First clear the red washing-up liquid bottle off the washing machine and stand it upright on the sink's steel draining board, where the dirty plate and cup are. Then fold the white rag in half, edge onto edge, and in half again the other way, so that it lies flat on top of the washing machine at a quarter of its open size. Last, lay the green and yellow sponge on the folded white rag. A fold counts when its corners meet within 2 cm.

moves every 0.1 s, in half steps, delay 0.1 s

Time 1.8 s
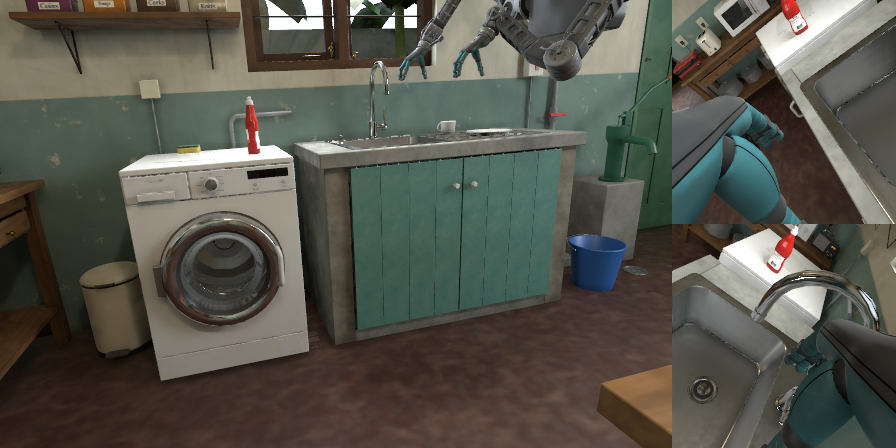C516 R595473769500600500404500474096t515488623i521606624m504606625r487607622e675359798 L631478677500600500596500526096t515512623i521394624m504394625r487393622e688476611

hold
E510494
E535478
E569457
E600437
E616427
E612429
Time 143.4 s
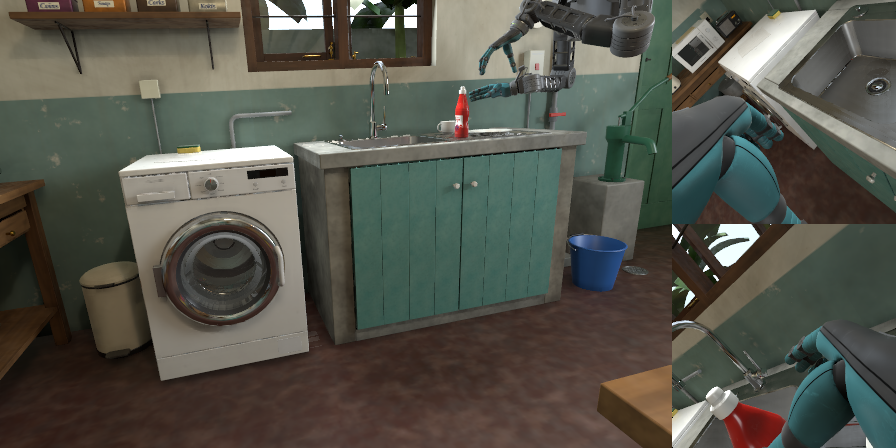C516 R663496739407529477474492596096t515488623i521606624m504607625r487607622e780481786 L651475653500600500600500492096t515512623i521394624m504394625r487393622e719460578

R500460500e500456500 L500460500e500456500
R500458500e500456500 L500458500e500456500
R500456500e500456500 L500458500e500456500
R500456500e500456500 L500456500e500456500
R500456500e500456500 L500456500e500456500
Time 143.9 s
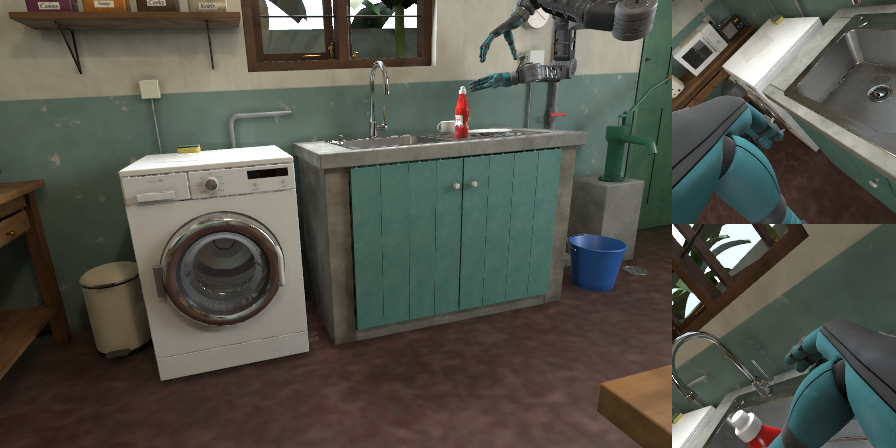C516 R663485739407529477474492596096t515488623i521606624m504607625r487607622e780470786 L651464653500600500600500492096t515512623i521394624m504394625r487393622e719449578

R500456500e500456500 L500456500e500456500
R500456500e500456500 L500456500e500456500
R500458500e500456500 L500458500e500456500
R500458500e500456500 L500458500e500458500
R500460500e500456500 L500460500e500458500
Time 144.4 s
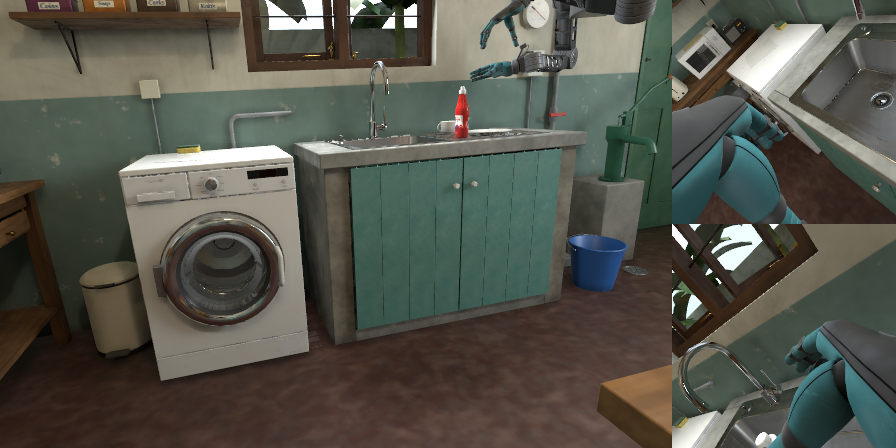C516 R663473739407529477474492596096t515488623i521606624m504607625r487607622e780458786 L651453653500600500600500492096t515512623i521394624m504394625r487393622e719437578

R500466500e500456500 L500466500e504458499
R500476500e500464500 L500476500e506466498
R500488500 L500488500
hold
hold
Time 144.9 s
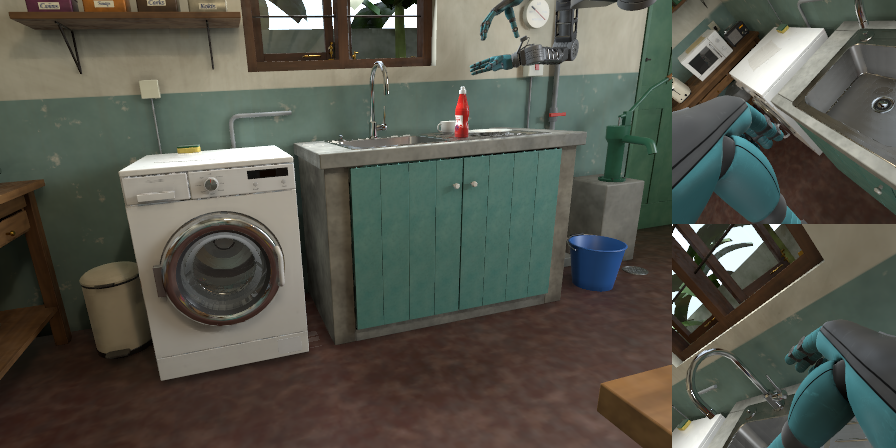C516 R663469739407529477474492596096t515488623i521606624m504607625r487607622e780452786 L651448653500600500600500492096t515512623i521394624m504394625r487393622e720431578

hold
hold
hold
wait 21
R504498486508492493500t500516502i500484502m500489500r500489500 L502504493500512500500t500490501i500510501m500511500r500511500
R507494472517482488500t500517502i500483502m500488500r500488500 L501508485500522500500t500489501i500512501m500512500r500512500
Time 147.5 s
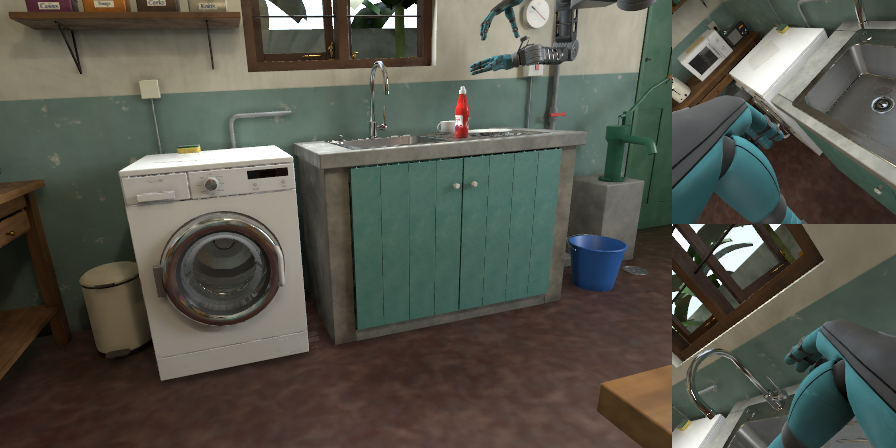C516 R663468739408531476472490596096t515492624i521602625m504604626r487604622e780451786 L651448653500600500599500489096t515509624i521398625m504397625r488396622e721430577

R510494463522478484500t500514501i500486501m500489500r500489500 L503512480500528500500t500487501i500513500m500512500r500511500
R508496461522478484500t500510500i500490500m500488500r500489500 L506514481500528500500t500488500i500511500m500512500r500512500
R508496461521478482500t500510500i500490500m500488500r500488500 L509516482500528500500t500488500i500512500m500512500r500512500
R508496461521476482500t500510500i500490500m500488500r500489500 L508516480500528500500t500489500i500512500m500512500r500512500
R508496461519476483500t500509500i500489500m500488500r500488500 L506516481500528500500t500489500i500512500m500512500r500512500
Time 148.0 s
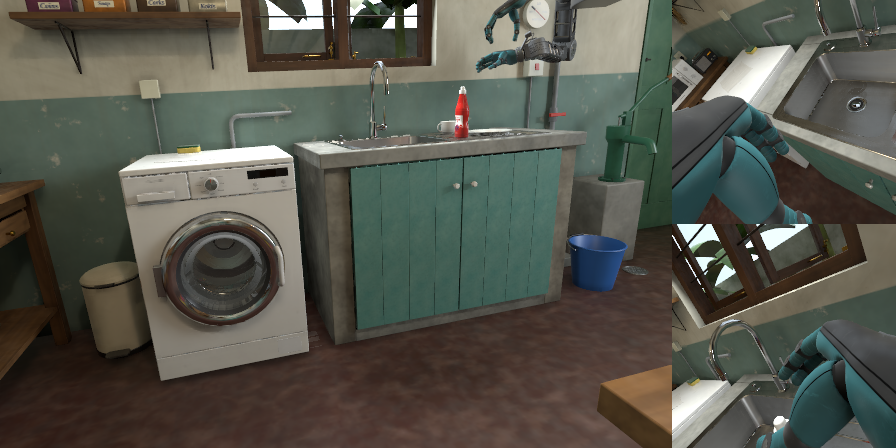C516 R666468728420550467452479585054t515513625i521580626m504583626r487584622e779451789 L653452648500600499593500465056t515489625i521419625m504418625r488417622e728422567

R509500459520478484500t500509500i500489500m500488500r500488500 L506516481502528499500t500490500i500512500m500512500r500512500
R511500458522478484500t500509500i500494500m500493500r500489500e478502504 L506514481502528499500t500491500i500505500m500505500r500505500
R512498456522478484500t500503500i500497500m500494500r500494500 L506514481500528500500t500498500i500504500m500505500r500505500
R509494454522478484500t500500499i500498499m500499499 L505514483501528502500t500497500
R510496450519478483500t500505498i500496499m500497499 L507514483500528500500m500501500
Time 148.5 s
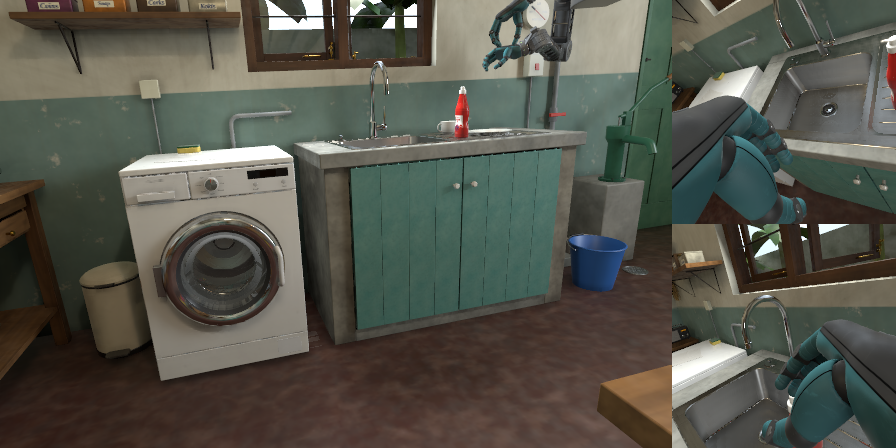C516 R669468717435567464433473569033t515522625i521570626m504571625r487570622e774452788 L654456644500600500581500442034t515479625i521430625m504430625r488429622e733412560

R510498450519478483500t500502500i500499500m500499500 L508512480500528500500t501489498i500506499m500503499
R509498452521478482500i500501500 L508512480500528500500t500496499i500502499m500502499
R514496450521478482500e465512480 L508514480502528499500t499500500i500499500m500501500
R519494451522478484500 L506514481502528499500t499504501
R519494451522478484500 L505514483500528500500
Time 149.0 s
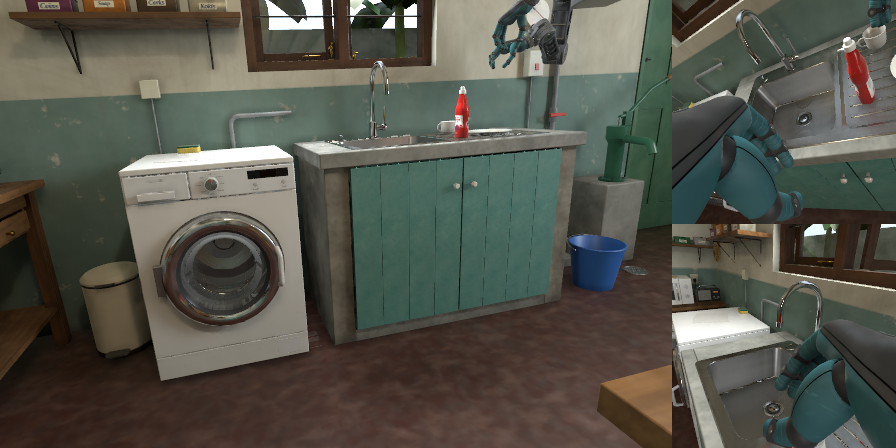C516 R673468704454582467417473549031t515524625i521569625m504570625r487570622e766455783 L656459639500600500564500423028t515475624i521431625m504431625r488430622e735403556

R521498450521478482500 L506514481500528500500
R524500447519478483500 L504514482500528500500
R529500445519478483500 L505514483500530500500
R534498446521478482500e469510456 L505512483500530500500
R534496446521478482500 L506512481500528500500
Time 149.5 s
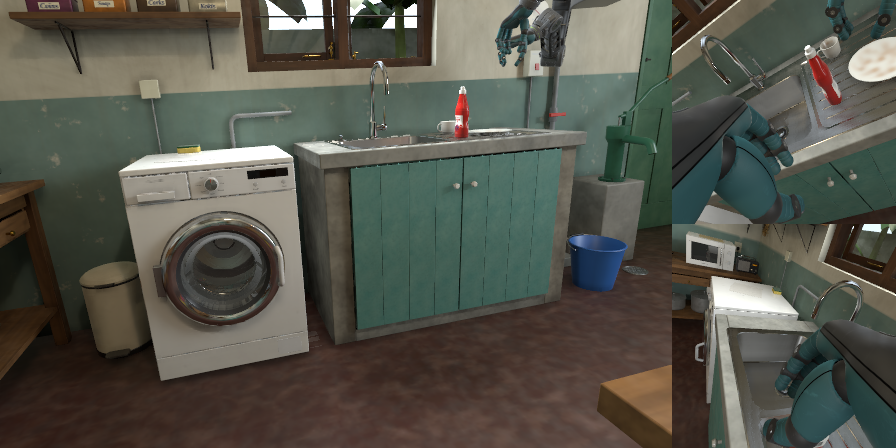C516 R681468691473593476406480527031t515524625i521569625m504570625r487570622e759458772 L657463634500600500542500409030t515476624i521431625m504431625r488430622e735402556

R538498444522478484500 L506512481500528500500
R543502442521478482500 L507512483500528500500
R543502442521478482500 L507512483500528500500
R543502442519478483500 L504514482500528500500
R543498442519478483500e477498442 L502514482500528500500
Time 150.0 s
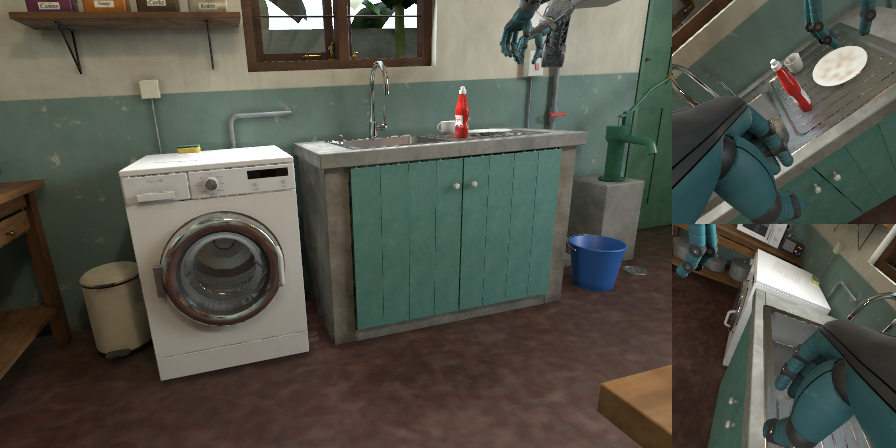C516 R692468677492599491400492505031t515524625i521569625m504570625r487570622e754459757 L659466629499600501518501402030t515476624i521431625m504431625r488430622e734404557

R541496447520478484500 L503512484499526498500
R526496465513486489500 L500508489500518500500
hold
hold
hold
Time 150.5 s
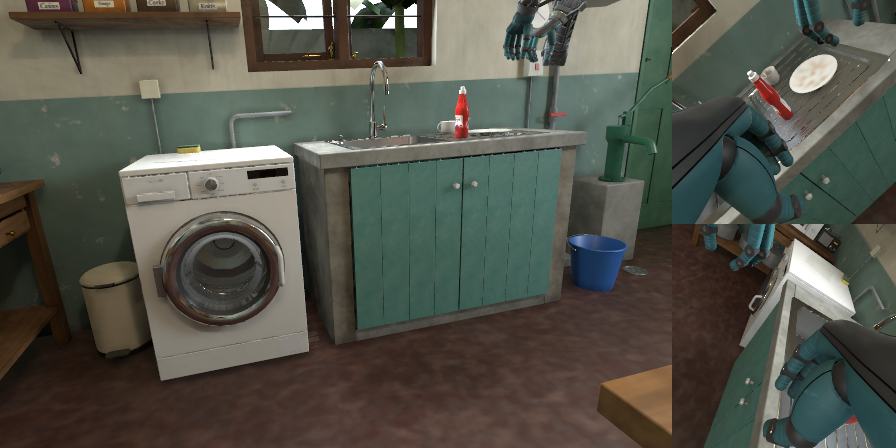C516 R698468670500600500400500495031t515524625i521569625m504570625r487570622e751459749 L659468627499600501505501400030t515476624i521431625m504431625r488430622e733406558

B500500499
B500500494
B500500485
B500500474
B500500463
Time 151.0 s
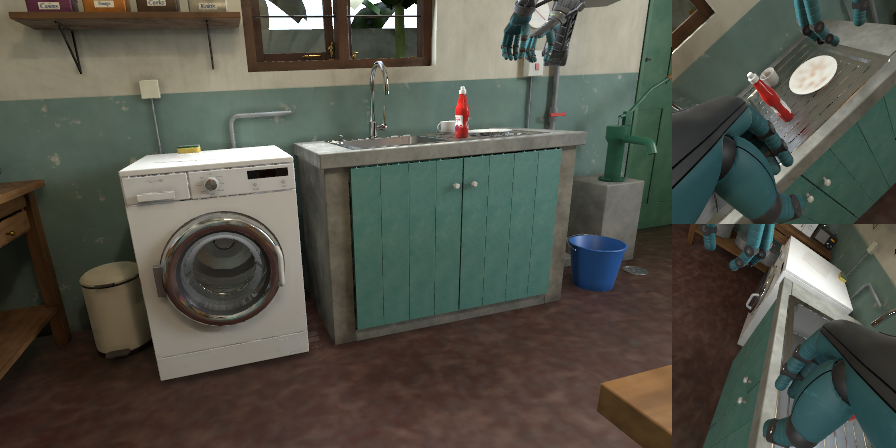C516 R697468673500600500400500499031t515524625i521569625m504570625r487570622e753459750 L657468631499600501502501400030t515476624i521431625m504431625r488430622e728406559

B500500453
B500500444
B500500435
B500500428
B500500423
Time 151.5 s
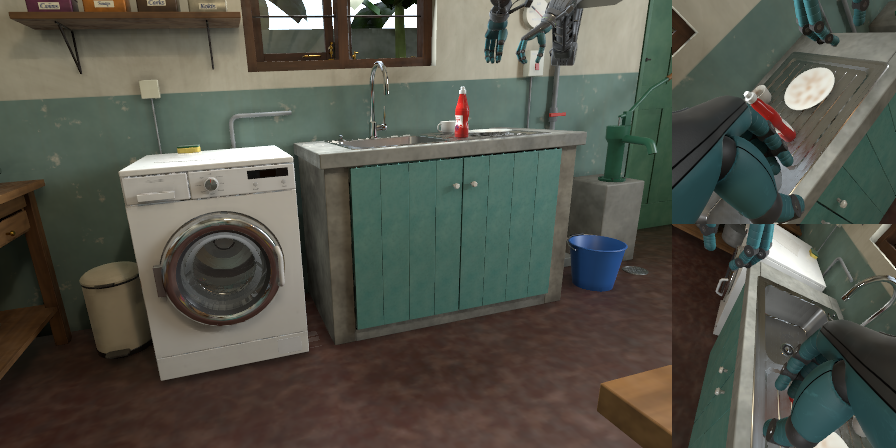C516 R694468687500600500402500519031t515524625i521569625m504570625r487570622e765459751 L646468655500600501481501402030t515476624i521431625m504431625r488430622e701407570

B500500420
B500500417
B500500416
B500500417
B500500419
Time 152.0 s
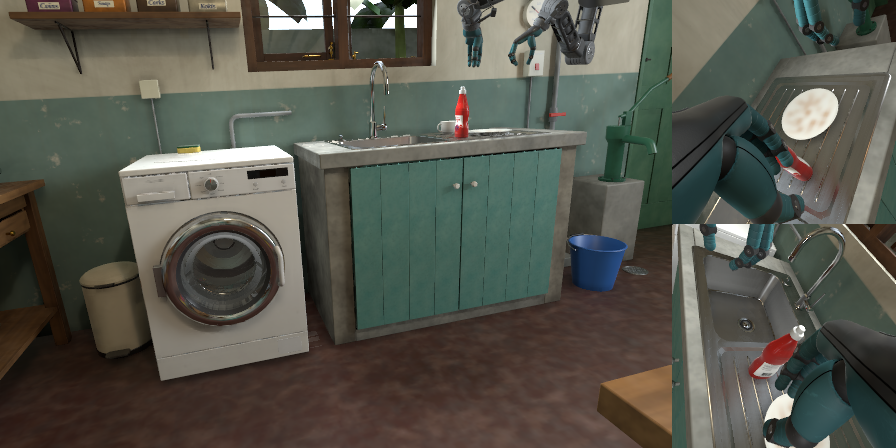C516 R695468708500600500412500547031t515524625i521569625m504570625r487570622e782459749 L640468692500600501453501412030t515476624i521431625m504431625r488430622e667407594

B500500423
B500500428
B500500435
B500500443
B500500452
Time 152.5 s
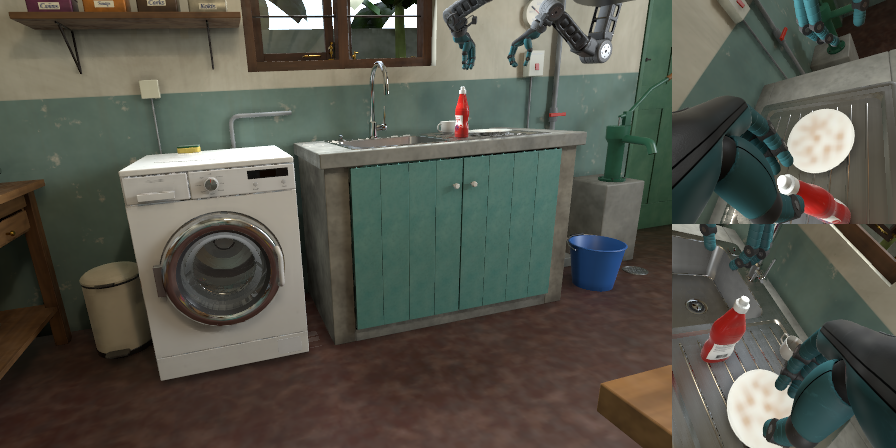C516 R701468725500600500426500568031t515524625i521569625m504570625r487570622e795459743 L644468723500600501433501426030t515476624i521431625m504431625r488430622e646407621

B500500461
B500500472
B500500483
hold
B501502499
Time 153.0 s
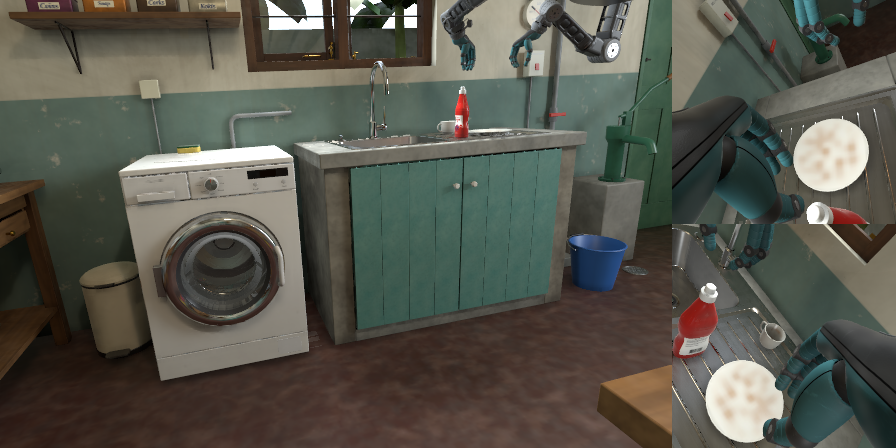C516 R704468731500600500433500574031t515524625i521569625m504570625r487570622e799459740 L647468733500600501426501432030t515476624i521431625m504431625r488430622e640406632

B502506501
B503510500
B505513500
B506517500
B507521500
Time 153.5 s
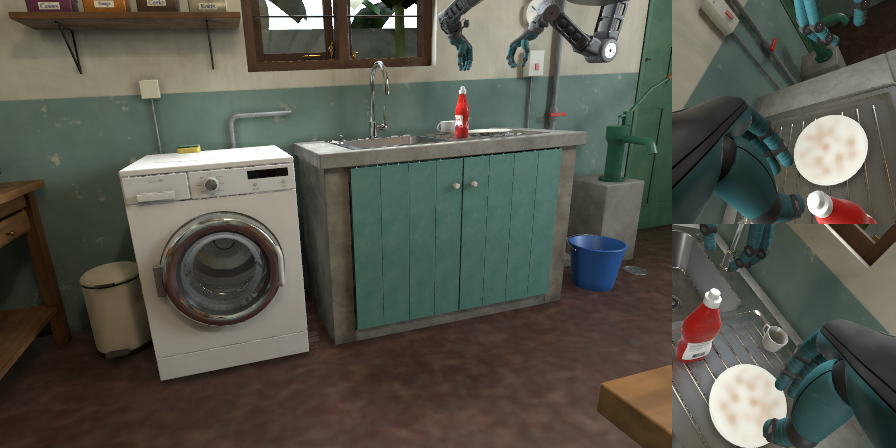C516 R699468729500600500433500574031t515524625i521569625m504570625r487570622e794459738 L641468732500600501426501432030t515476624i521431625m504431625r488430622e635406630

B509524500
B510528500
B511531501
B512535501
B513538501
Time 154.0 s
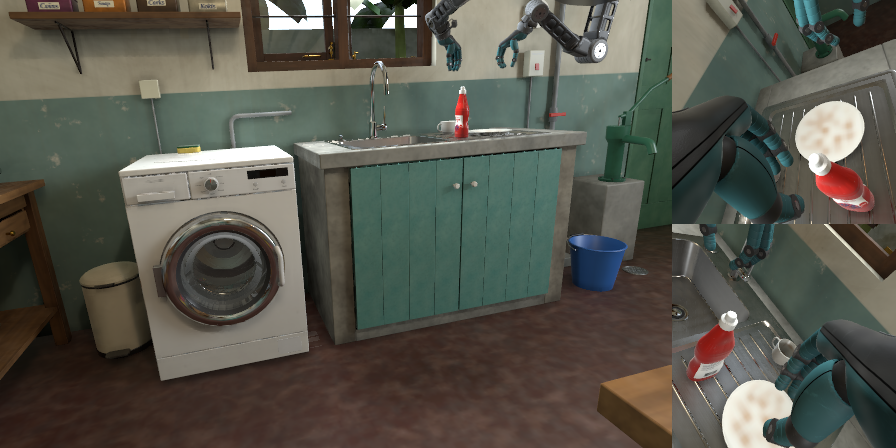C516 R684468725500600500432500574031t515524625i521569625m504570625r487570622e778459734 L626468728500600501427501432030t515476624i521431625m504431625r488430622e620406626

B515541500
B516544500
B516547501
B518550501
B519552501
